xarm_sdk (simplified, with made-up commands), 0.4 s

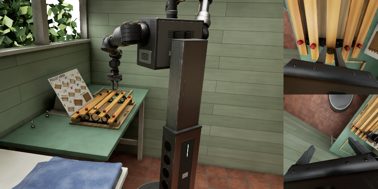R 428 -318 562, 0 0 -100, 0 100 0, 110. L 610 72 123, 0 0 -100, 81 58 0, 25. Base. Camera -1010 917 642, 79 -54 -30, -56 -83 3
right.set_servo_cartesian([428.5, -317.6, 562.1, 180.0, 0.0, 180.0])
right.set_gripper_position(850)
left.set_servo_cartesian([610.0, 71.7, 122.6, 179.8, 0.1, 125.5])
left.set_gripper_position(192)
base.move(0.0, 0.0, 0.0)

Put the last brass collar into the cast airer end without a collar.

right.set_servo_cartesian([428.6, -317.7, 562.0, 180.0, 0.1, 180.0])
left.set_servo_cartesian([609.9, 72.4, 110.6, 179.7, 0.1, 125.6])
left.set_gripper_position(0)
